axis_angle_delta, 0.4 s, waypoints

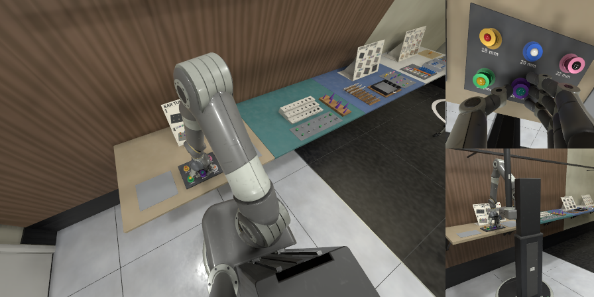R 433 146 45, 0 0 -100, 42 -91 0, 29, tips 0 -25 176, 30 21 178, 0 27 179, -30 21 177. Base. Camera 10 137 871, 55 -16 -82, -28 -96 0

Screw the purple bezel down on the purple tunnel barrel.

position: 0.1 0.0 0.0; rotation: 0.00 0.00 -1.00 53.5; gripper: 1.4; thumb: 0.0 0.3 -0.1; index: 0.0 0.0 -0.1; middle: 0.0 -0.6 -0.1; ring: 0.0 0.0 0.0
